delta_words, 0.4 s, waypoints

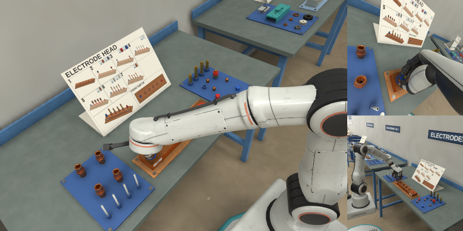R -143 761 534, -3 100 0, -7 0 100, 15, tips 22 48 176, 34 84 178, 8 85 177, -15 61 79, -31 59 72. Base. Camera 826, -5 73 68, 100 7 0

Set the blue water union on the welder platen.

R left 2 down 2 near 1 tipnear 1 cw 49 tipright 1 close 14t503521493i497485495m500491496r500501500l501499500 B500500500
